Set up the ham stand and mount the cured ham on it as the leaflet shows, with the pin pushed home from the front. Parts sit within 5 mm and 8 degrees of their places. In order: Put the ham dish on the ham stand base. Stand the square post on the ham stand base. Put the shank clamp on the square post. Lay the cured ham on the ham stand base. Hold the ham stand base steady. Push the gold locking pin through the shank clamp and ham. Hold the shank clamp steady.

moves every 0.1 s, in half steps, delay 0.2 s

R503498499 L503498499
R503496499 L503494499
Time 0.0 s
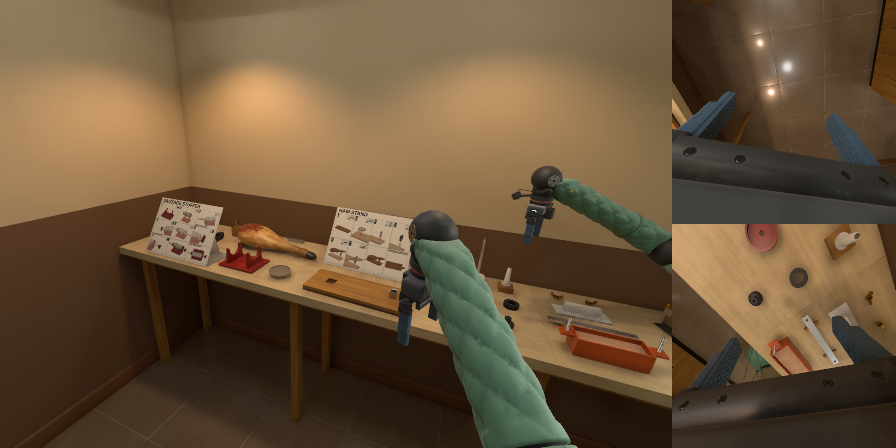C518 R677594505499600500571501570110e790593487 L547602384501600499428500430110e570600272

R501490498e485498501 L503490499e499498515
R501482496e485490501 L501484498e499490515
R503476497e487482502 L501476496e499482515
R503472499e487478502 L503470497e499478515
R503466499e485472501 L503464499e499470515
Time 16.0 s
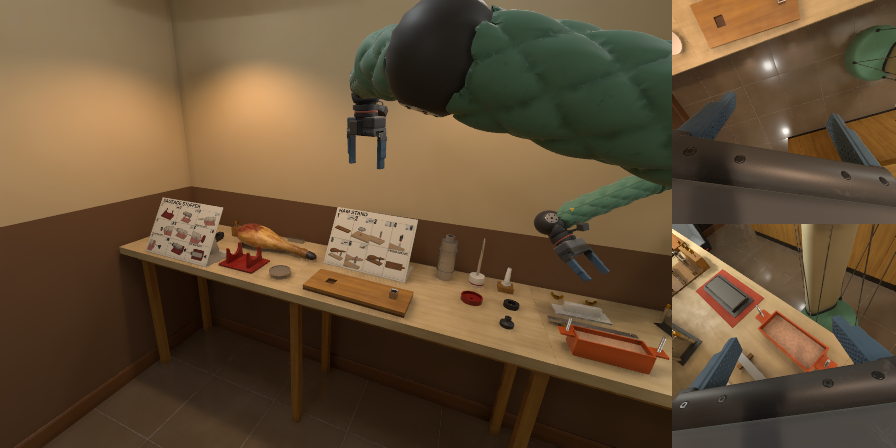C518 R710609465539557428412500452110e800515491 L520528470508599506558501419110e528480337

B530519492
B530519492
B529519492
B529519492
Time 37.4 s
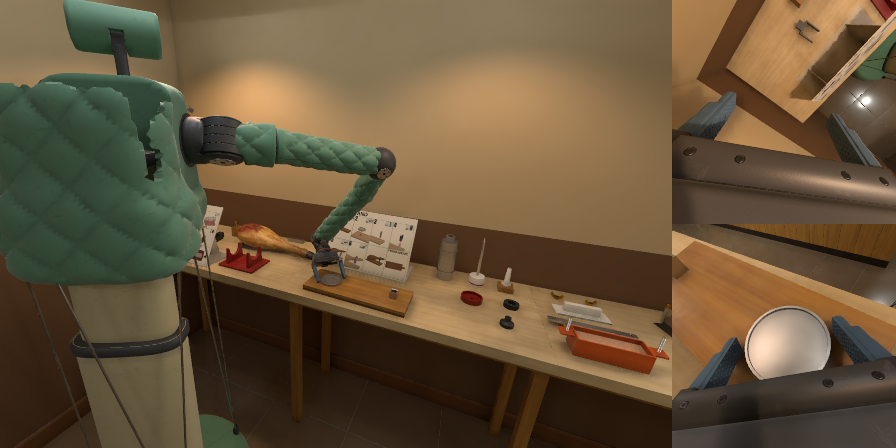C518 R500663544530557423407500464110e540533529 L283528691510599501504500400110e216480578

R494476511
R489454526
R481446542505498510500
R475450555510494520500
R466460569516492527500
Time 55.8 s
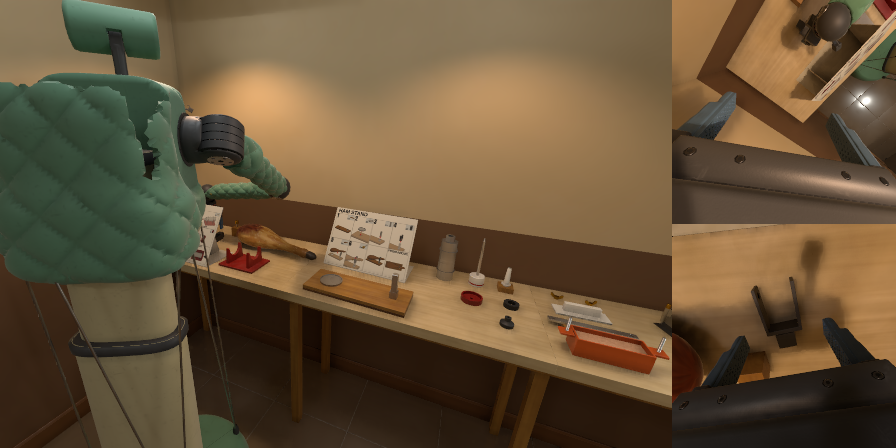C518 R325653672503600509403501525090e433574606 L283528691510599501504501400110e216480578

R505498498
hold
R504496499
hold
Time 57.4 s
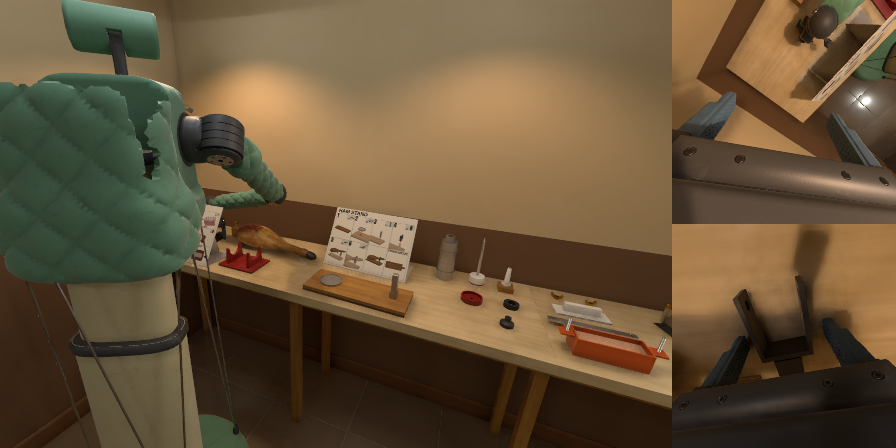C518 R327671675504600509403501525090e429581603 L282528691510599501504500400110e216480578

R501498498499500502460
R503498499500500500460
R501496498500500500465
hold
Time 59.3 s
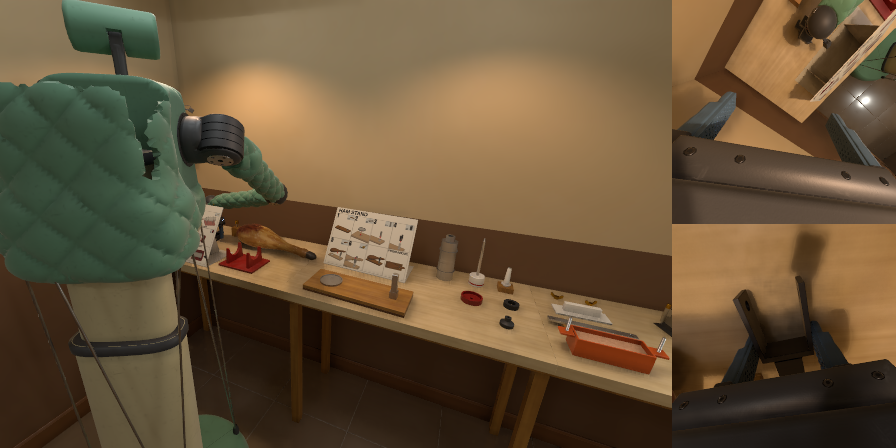C518 R327668675502600509403499525058e430581603 L285529689510600501504500400110e216479578

R548422457490520530500 L586494434500500506500
R550428452487520532500 L579496436500500506500
R550436452487520532500 L562500447498500506500e530492519
R552436452487520532500 L548500459499500504500
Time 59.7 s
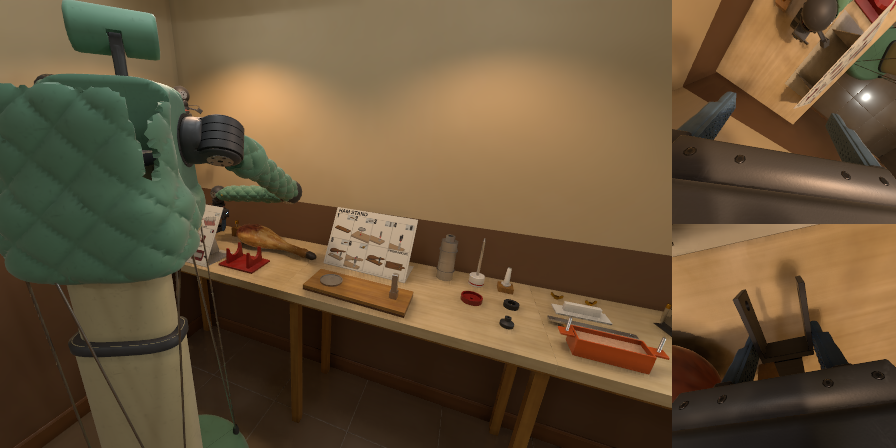C518 R334652667486599505408485537058e448578601 L301528676505600501504501400110e217476577

R556438454485518531500 L527496477499500502500
R558440452483518530500
R557442452481518530500
R557440450481518530500
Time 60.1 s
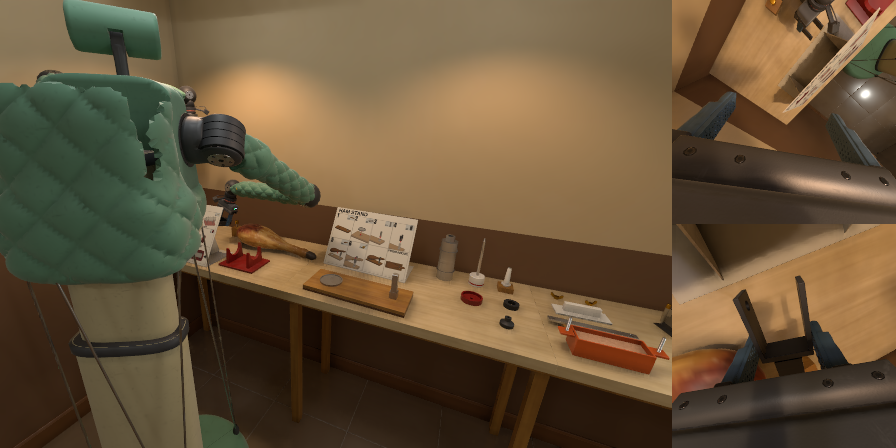C518 R345640657464593499420470551058e469579591 L310529669502600501504501400110e219473578

R562442449480518529500
R566446449480516529500
R568452449477516530500
R568458449477516530500
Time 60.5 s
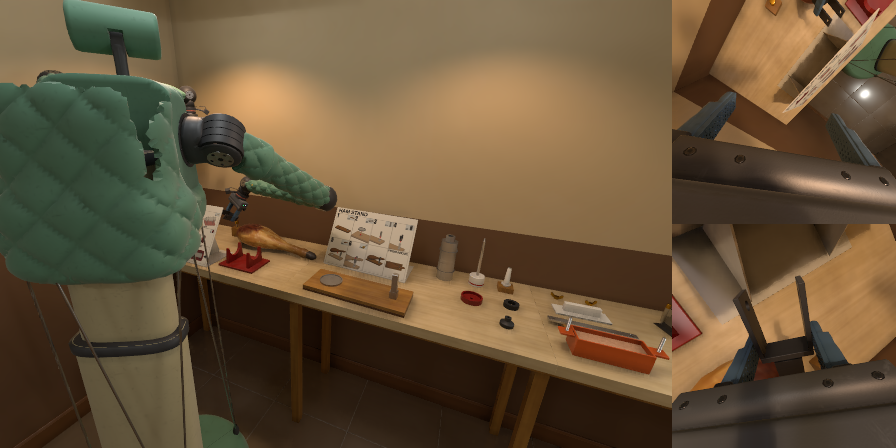C518 R357628647445583493435463566058e489579578 L310529669502600501504500400110e219473578

R569462447478514528500
R570464444476512528500 L497498497
R572466444474512527500
R576468445474512527500
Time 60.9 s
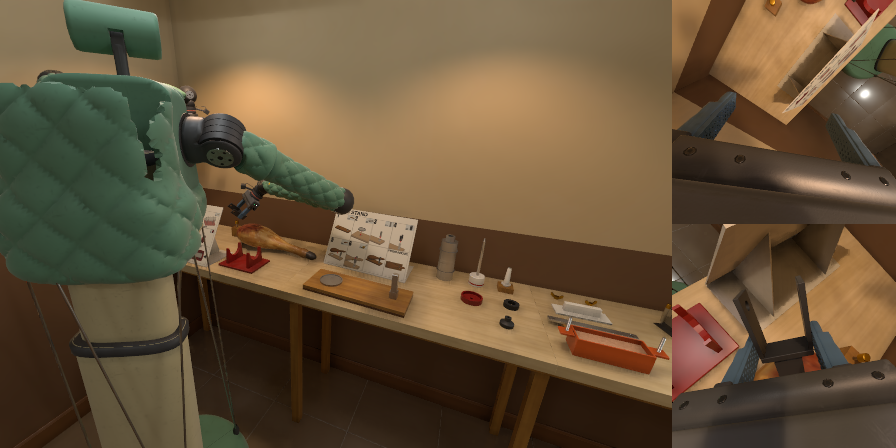C518 R372619636428569488451462578058e506577562 L310529669502600501504500400110e219473578

R578468446474510527500
R577468448474508527500
R578470451472508526500
R578470451470506526500
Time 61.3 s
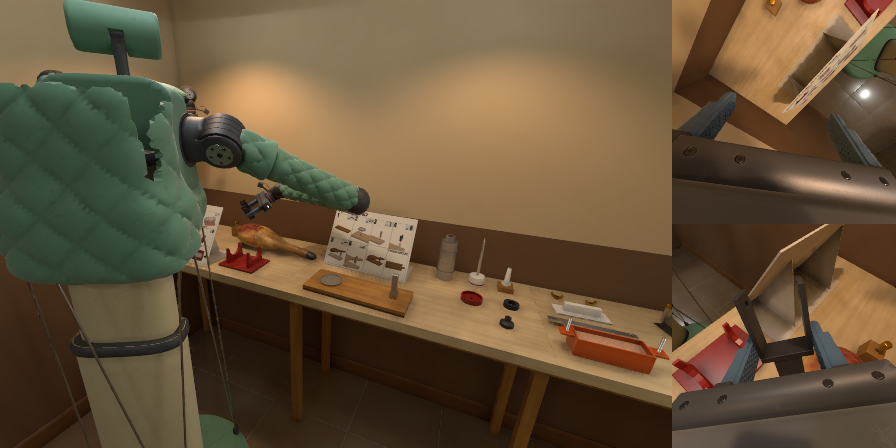C518 R388613625416551483464470588058e521573544 L310528669502600501504500400110e219473578

R577466452470506526500
R577462454472504526500
R576460456473502524500
R577460459471500524500
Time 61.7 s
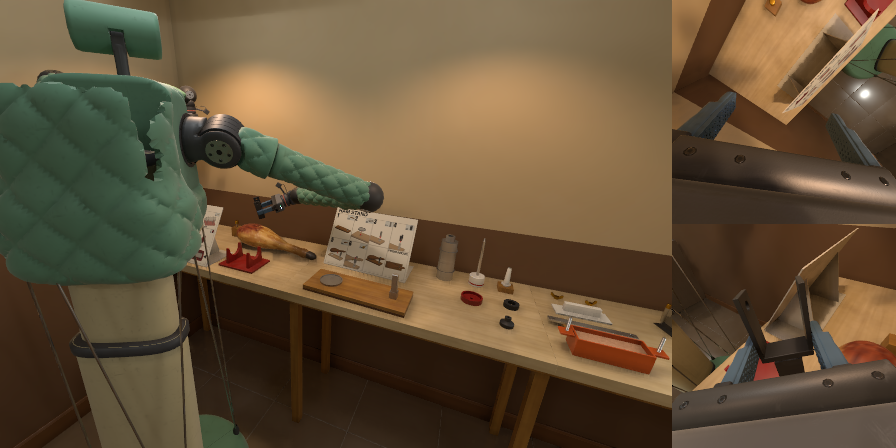C518 R405606615407530479473484595058e531565529 L310529669502600501504500400110e219473578

R565466465476500519500
R550472471482500515500
R526482479490500509500
hold
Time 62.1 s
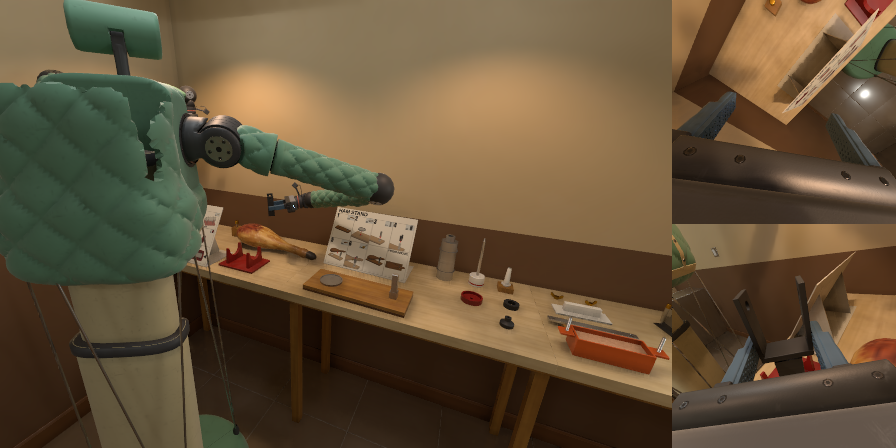C518 R420599608403511476476497597058e538554519 L310529669502600501504500400110e219474578

hold
hold
hold
hold
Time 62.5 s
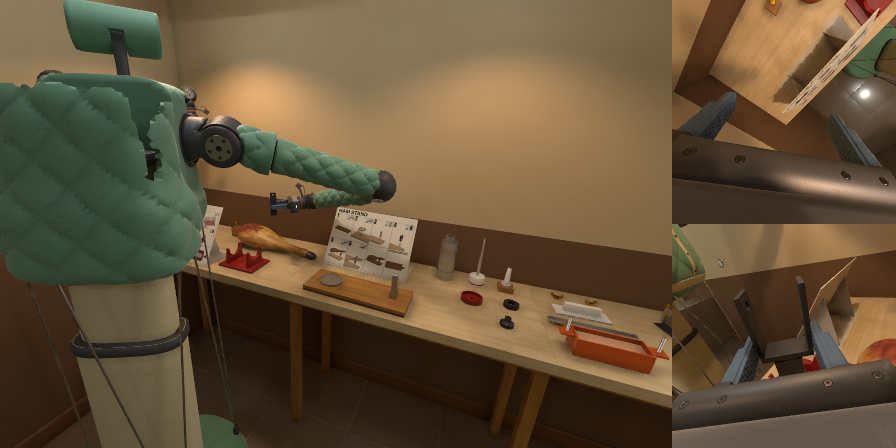C518 R423597607403508476476499597058e540552517 L310529669502600501504500400110e219474578

R498496495
R496496494
hold
hold
hold
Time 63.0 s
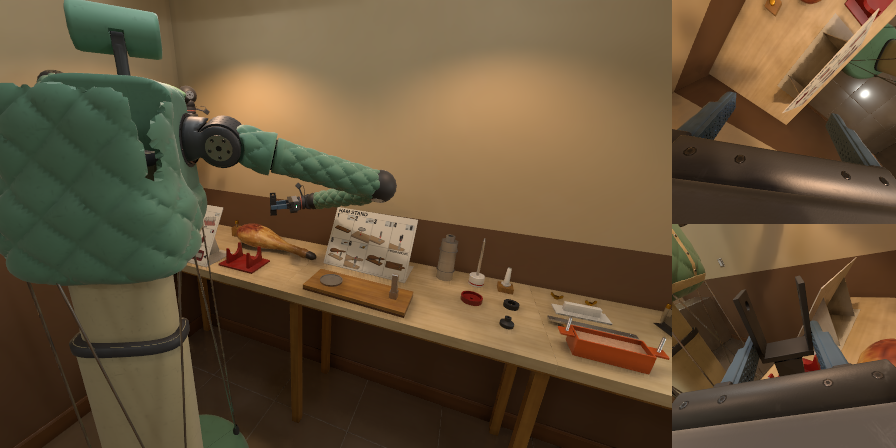C518 R422598606403508476476499597058e540551517 L310529669502600501504500400110e219473578

B499498497
B497494488
B495487477
B492479464
R508498494499500502500 B489473453
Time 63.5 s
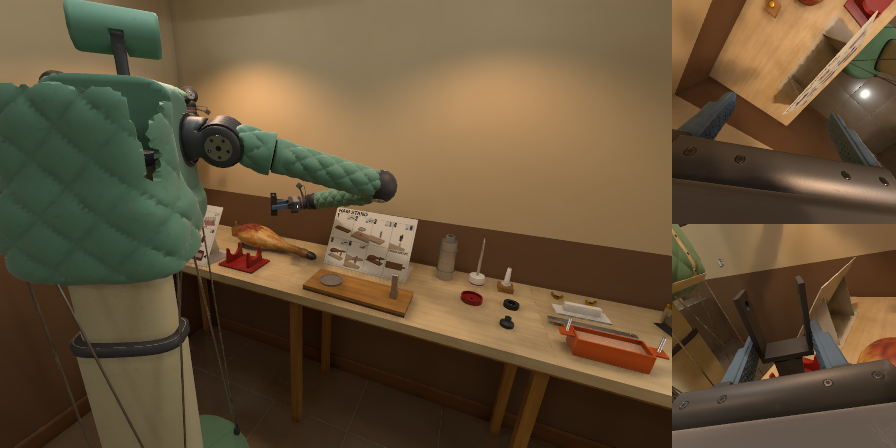C518 R425597605403508478477499597058e542552514 L313529670502600500503500400110e222474580

B486468443
B483463434
B481459427
B480457423
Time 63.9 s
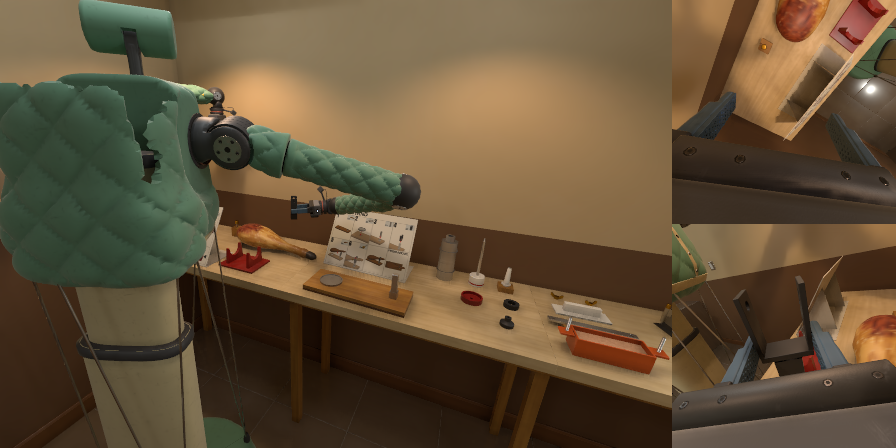C518 R454598591401507490490500600058e558551485 L353529670502600500490500401110e250473593

B480457422
B479456419
B481459425
B482460427
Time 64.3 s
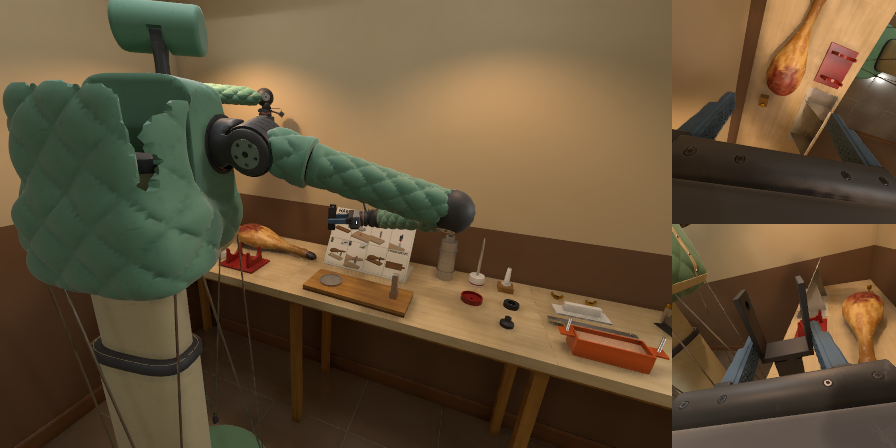C518 R500598558401507513513500599058e577551432 L418529658502600500468500405110e300473605

R496496501 B484464435
B486469444
B489475455
B492481466
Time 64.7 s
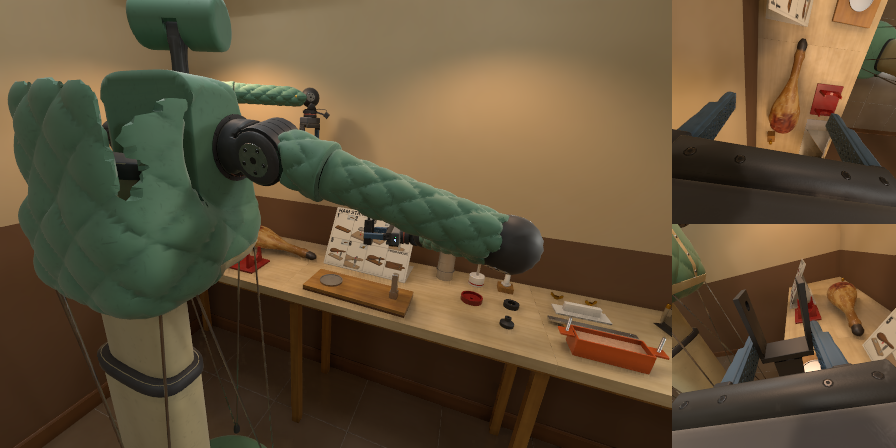C518 R534598520406507533533500594058e583551381 L474528634502600499449500414110e347474607

B495489480
hold
hold
hold
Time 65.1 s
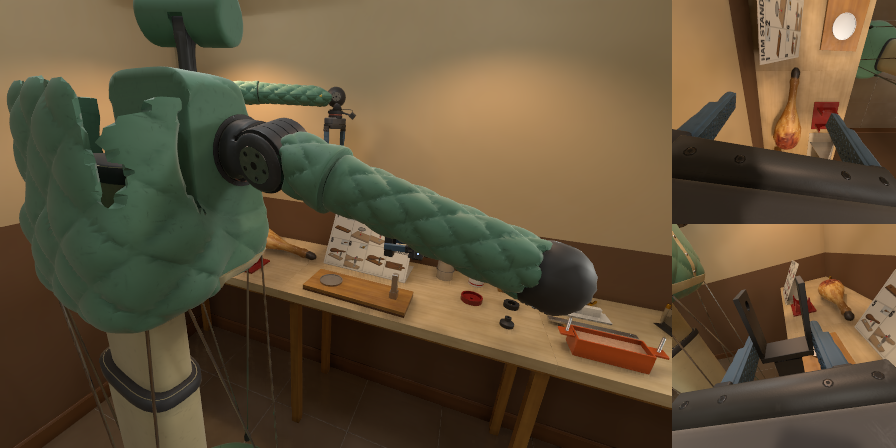C518 R547598498410507542543499591058e582552356 L500528618502600499440500420110e370474605

hold
hold
hold
hold
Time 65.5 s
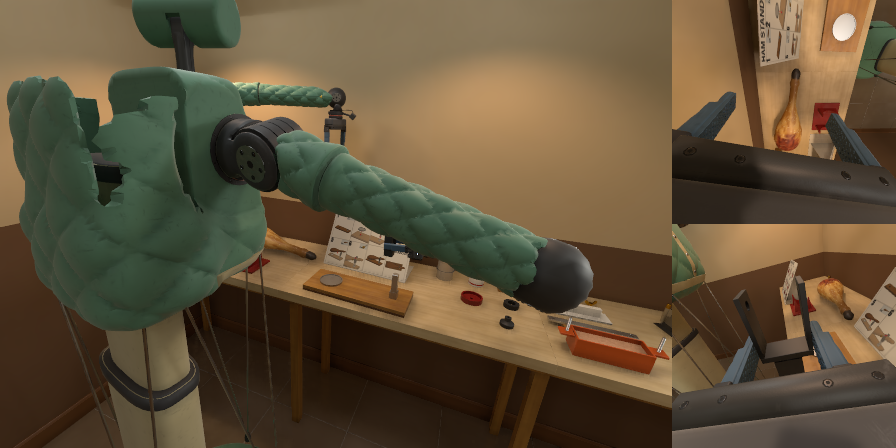C518 R546598499410508543543500590058e581552355 L499529619502600499440500420110e372474605

hold
hold
hold
R506516519
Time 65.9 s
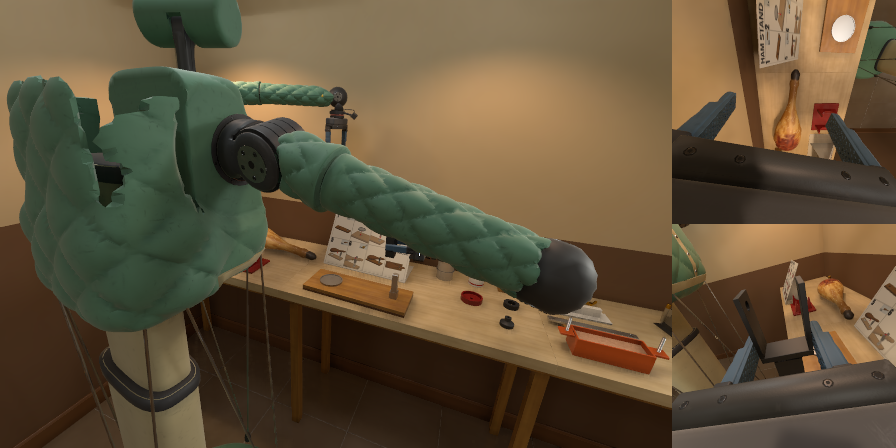C518 R547598498410507543543500590058e581552355 L500528617502600499440501420110e372473605

R521538539
R534552562
R542556576500498500500
R539564579
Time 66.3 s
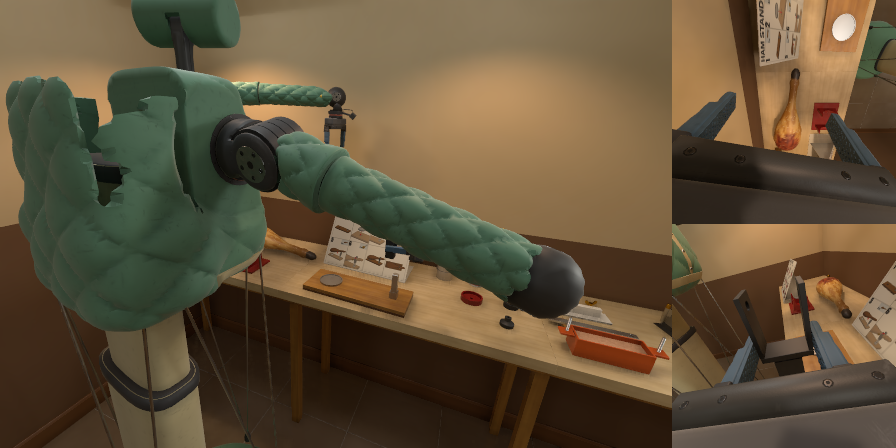C518 R549602502410507542542500591058e581558359 L499529618502600499440500420110e371474605

R531566570
R516566546499500497500 L492496497
R504556520
R497530501
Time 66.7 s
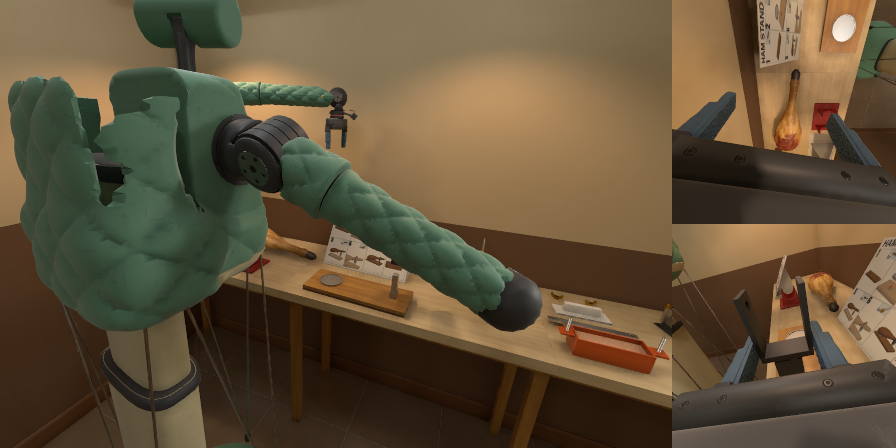C518 R558616518409507541541500591058e579576375 L500529618502600499440500420110e372473605

R497510497
hold
hold
hold
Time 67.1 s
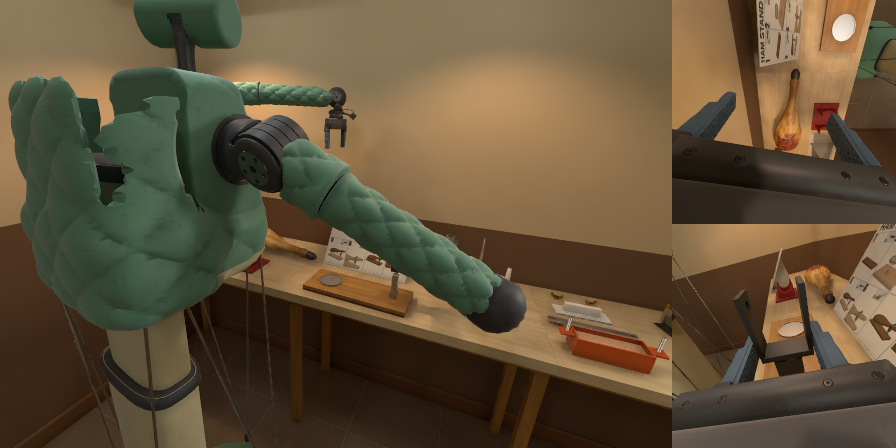C518 R559624520409508541541500591058e578581380 L499528618502600499440501420110e371473605

hold
hold
R498494499
hold
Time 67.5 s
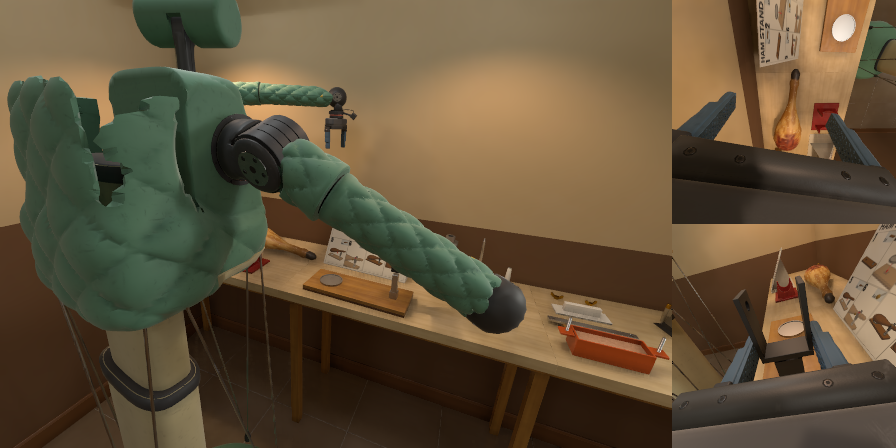C518 R559624521409508541541500591058e578581380 L500529618502600499440500420110e372473605

hold
hold
hold
R496498499500500500505
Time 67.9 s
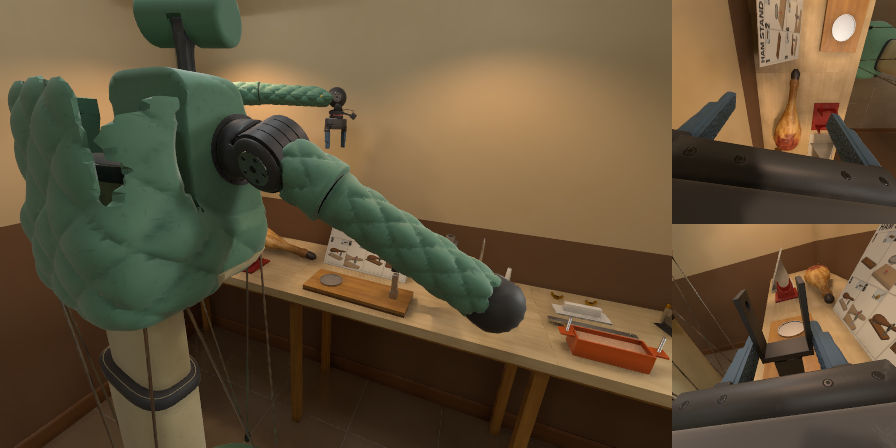C518 R559624521409508541541500591058e578581380 L500529618502600499440500420110e371473605

R495502496
R494506494
R494508494
R496508494
R497506497
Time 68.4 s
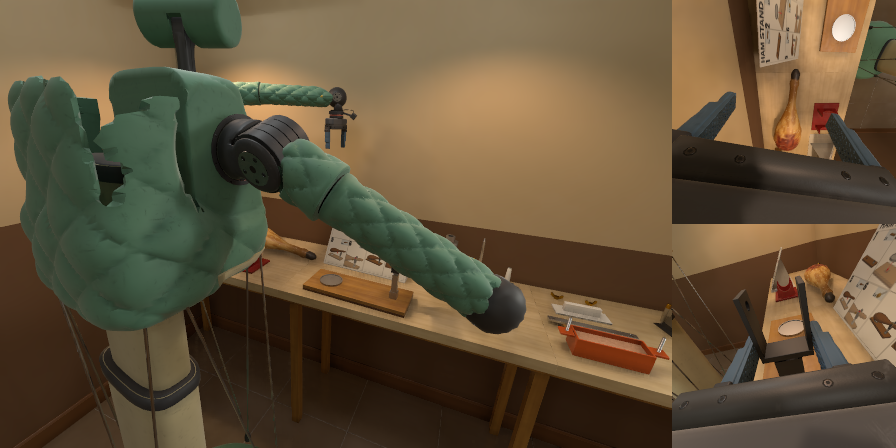C518 R559625520409508541541500591058e578581380 L500529618502600499440500420110e371473605

R497506497
R496506499
R496508499
R498508499
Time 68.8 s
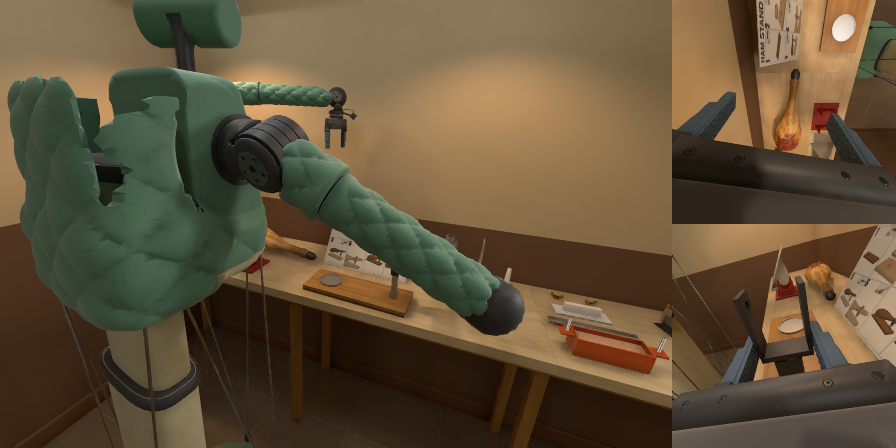C518 R559628519409508541541500591058e577582380 L500529618502600499440500420110e371473605

R498508499
R496508499
R494508498
R497506497
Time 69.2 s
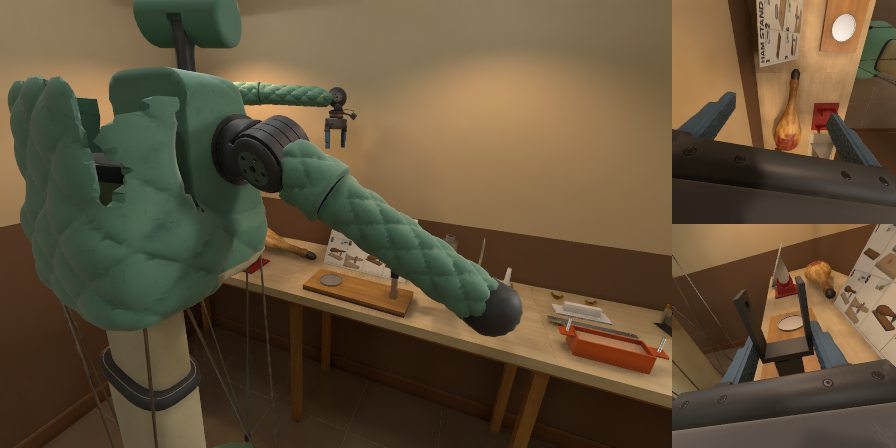C518 R559630519409508541541500591058e577583380 L500529618502600499440500420110e371473605

R497506497
R496508499
R496508501
R496508501
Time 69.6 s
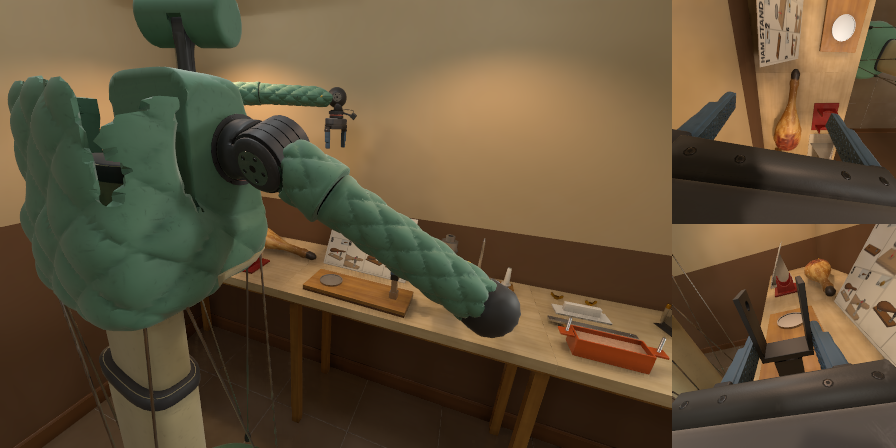C518 R559632519409508541541500591058e576584381 L500529618502600499440500420110e371473605

hold
R494502498
hold
hold
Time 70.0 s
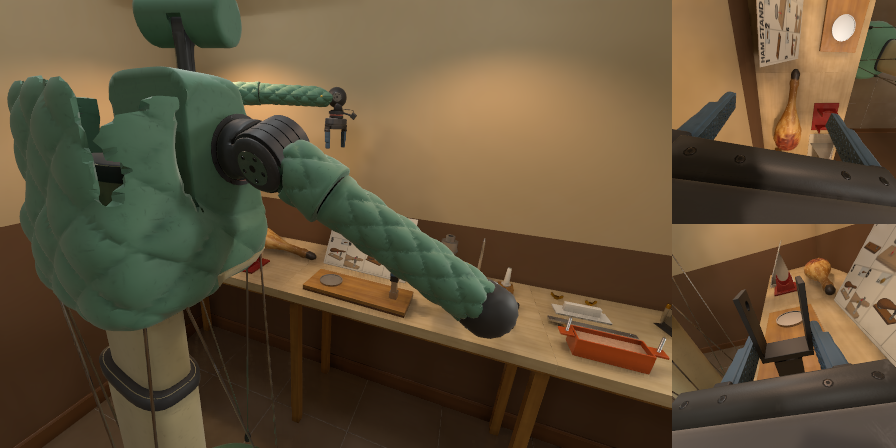C518 R559634519409508541541500591058e576585381 L500529618502600499440500420110e371473605

R498496499
hold
hold
hold
hold
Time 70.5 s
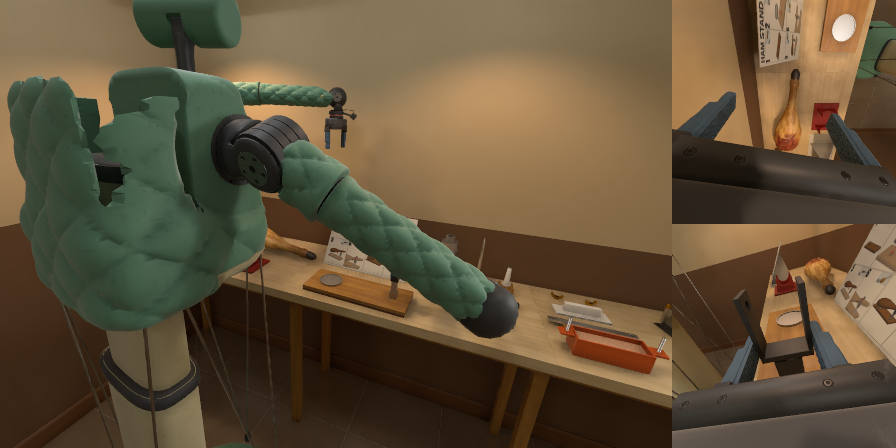C518 R559634519409508541541500591058e576585381 L500529618502600499440500420110e372474605

hold
hold
hold
hold
R496496499500500500526
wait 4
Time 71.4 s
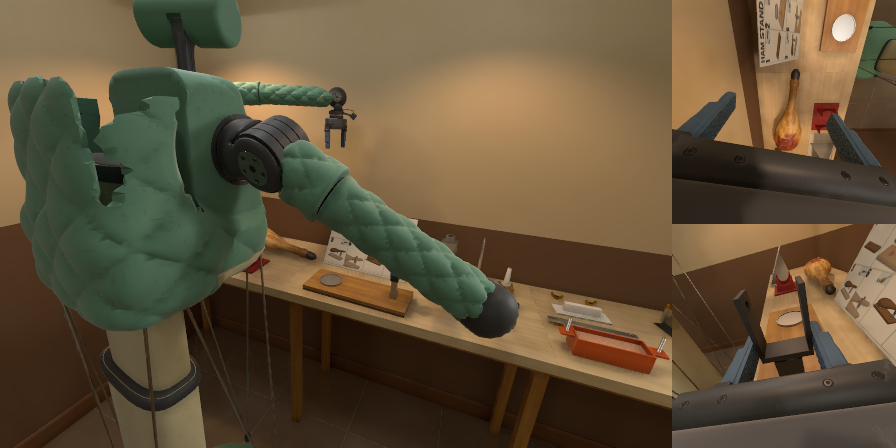C518 R559634519409508541541500591058e576585381 L500529618502600499440500420110e371473605

hold
hold
hold
R520498490 L478512509
R542498481 L455528521
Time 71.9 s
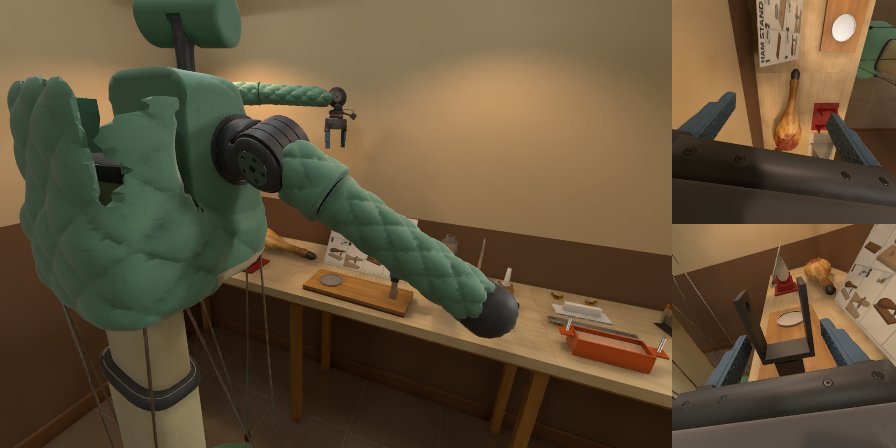C518 R559634519409508541541500591084e576585381 L500529618502600499440500420110e372473605

R556492479503500497500 L430540531
R558486490507500492500 L416544535499500497500
R552478520515498482500 L410548535e438536508
R544472551522496474504 L408550534e439536507
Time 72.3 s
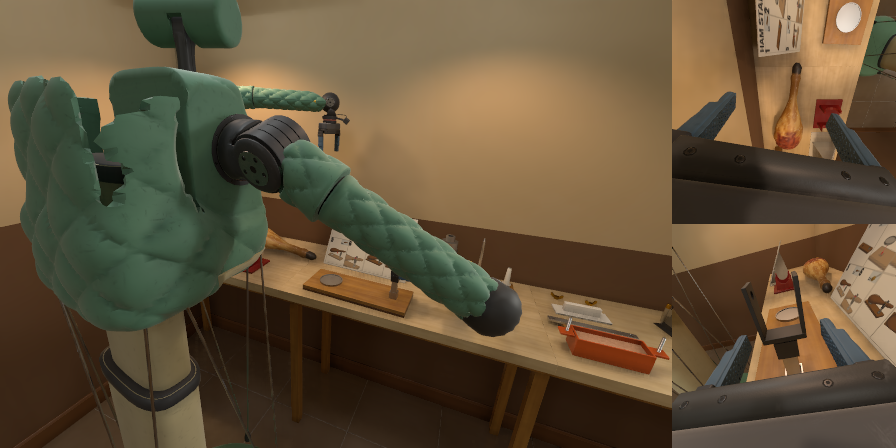C518 R568634516409509541541498591084e577583381 L490535623502600499440501420110e364477606

R531470572524494472500 L408552534498498499500e439536505
R519470580525494470500 L407556536e436538501
R508472581525494470500 L407554536501498498500e441536499
R502468581525492470500 L408552534501496498500
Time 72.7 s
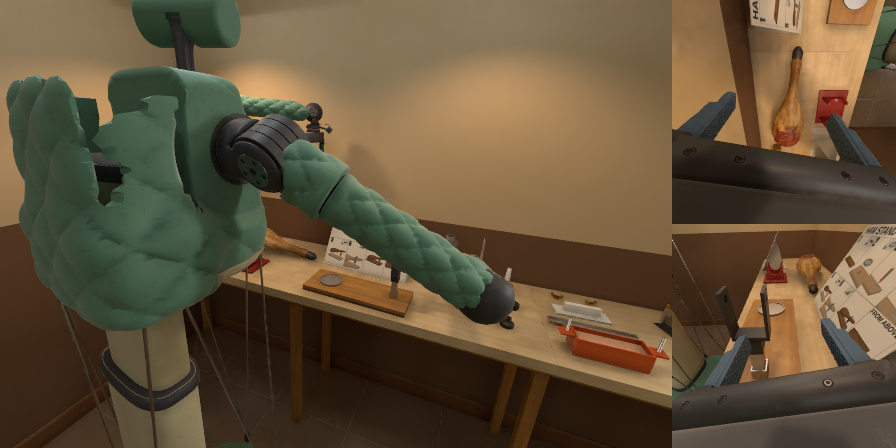C518 R577629527410518540536477590088e579583390 L471547631503600498441500420110e346484607

R496466581525492470500 L407552530
R488468578522492472500 L409556526498498499500
R477470579523490470500 L405558525498496499500
R472472577523488470503 L404558528e445532488
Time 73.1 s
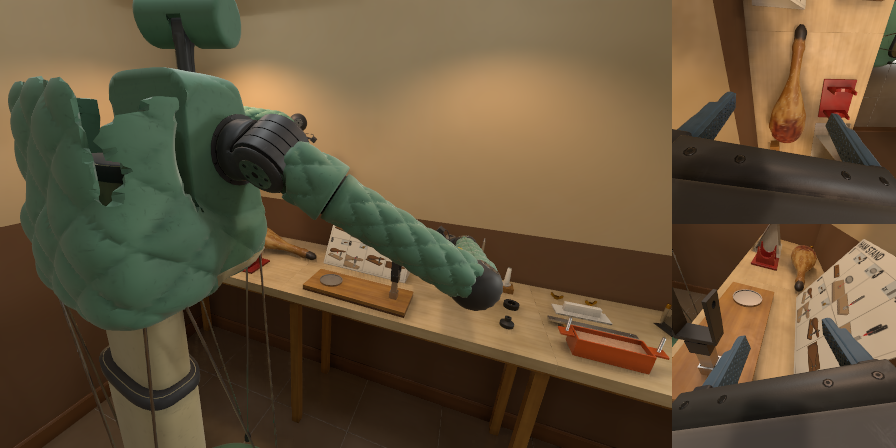C518 R578623544413530540524455586088e580584403 L453559638504600498442501419110e329491605

R464476570522486472500 L409558530501498498500e451530488
R455476569522486472500 L411564533499498497500e455538489
R448478567522486472496 L411568531498496499500e458536488
R445480564522484472497 L412566529
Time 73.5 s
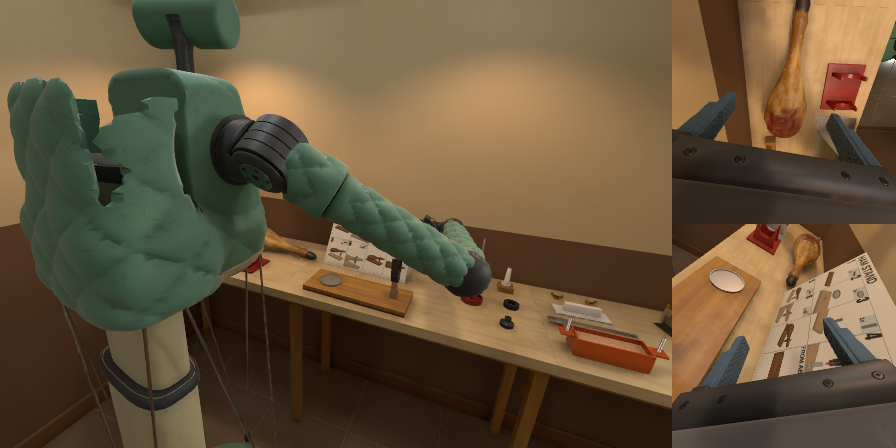C518 R572618560417542537504438578091e580584416 L433572644505600498444501417110e314497602

R442482558522484474500 L417562527500496500500
R436484557522482474500 L421562526501496498500
R434490551520482473500 L425564527
R428492550520482473500 L425566529500498500500e482526492
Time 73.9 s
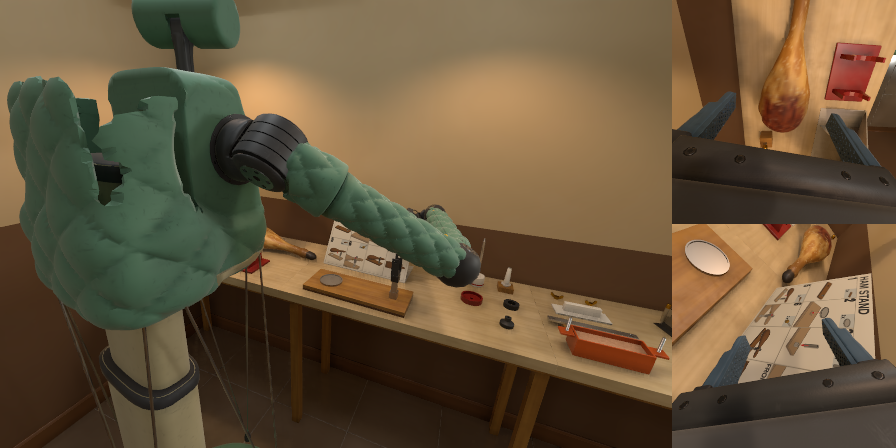C518 R560615574422552535482428567088e579584428 L415586651506600497446500416110e301505597

R427494547520480473500 L423570529498496499500e485522493
R426496543519480475504 L427570528
R426496538519478475500 L426572525501498498500
R422498537517478474497 L426572525501498498500
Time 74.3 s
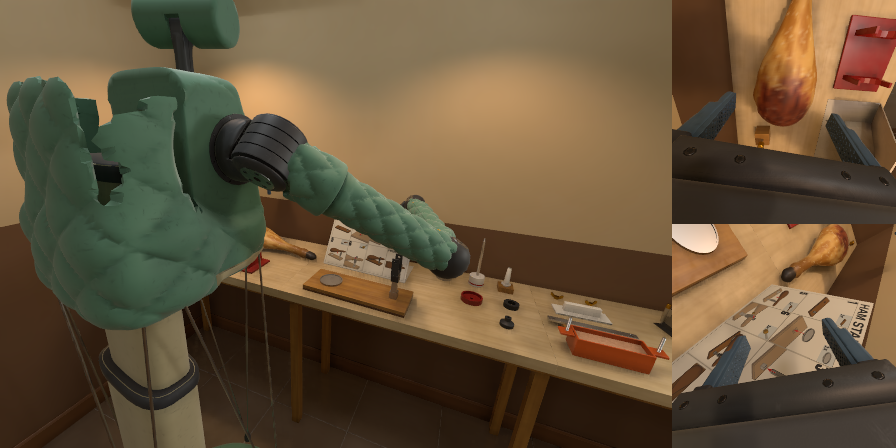C518 R544614585429562532458425552092e577584439 L399602658507600496448500415110e293510593

R425502536517478476500 L428570526500496500500
R425506534517476476500 L431574529500496500500
R426510532515474475500 L435574529e516524510
R425508534515474475500 L438576527501498498500
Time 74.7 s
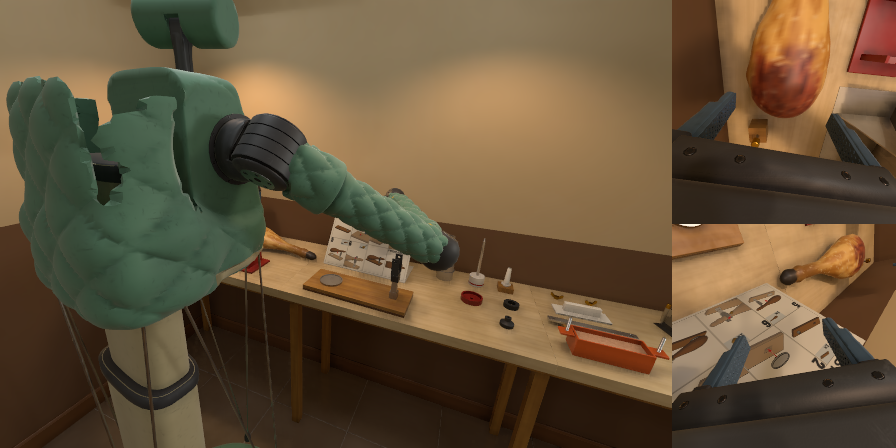C518 R528615594436571529438429533089e574583449 L383618664508600495450500414110e288516590

R424508531515474475500 L440578528
R425510529514474477500 L441580524500498500500
R423508529512474477505 L456572517
R421514528512472477503 L474562508
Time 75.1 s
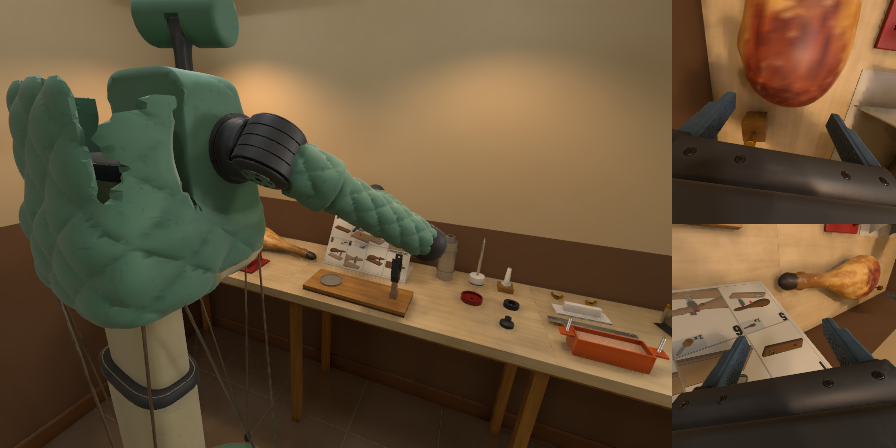C518 R512618601444579525421440512089e570582461 L370636671509599495451500413110e288521590

R421516528512470477500 L489536501
R423518529512470479500 L499510497
R425518529510472478500
R425518527510472478500
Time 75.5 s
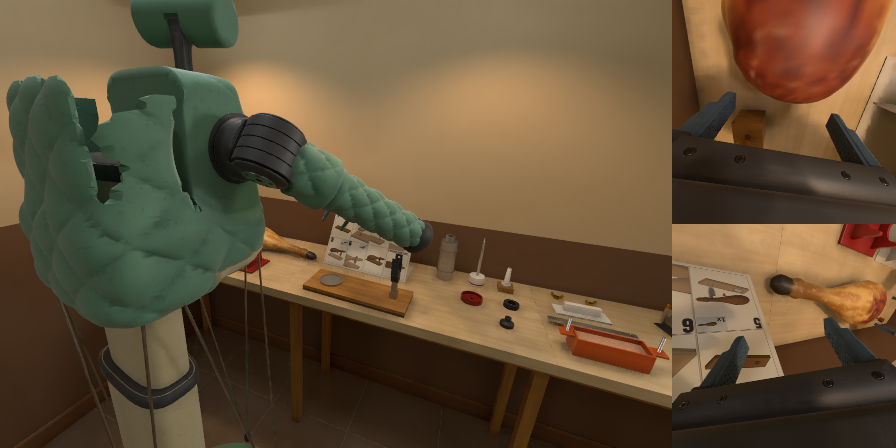C518 R495622608453586521412454490092e564581474 L365647674509599495451500413110e290526591

R426520525507470479500 L499494496
R426522525507468479500
R428526526507468479500
R426530524506468481500
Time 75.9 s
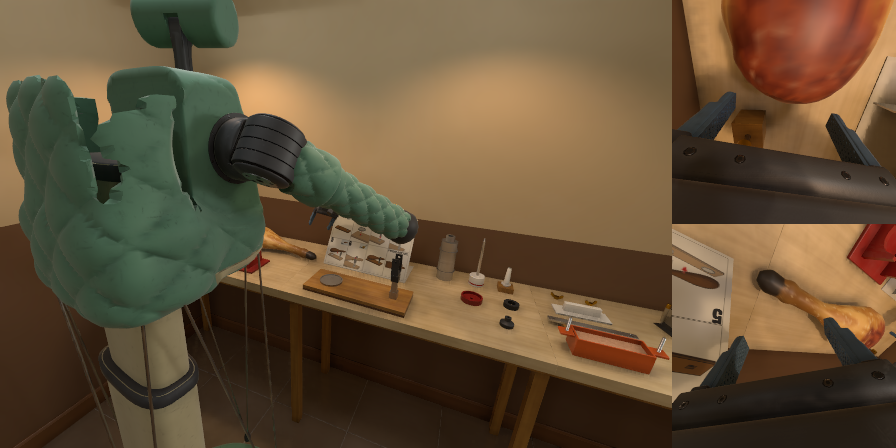C518 R479627615462591517411469467092e555579488 L365647673509599495451500413110e290526591

R428532524505468480500e427496572
R430534525505468480500e421498570 Le523504514
R430532527504468482500
R429530529502466482500
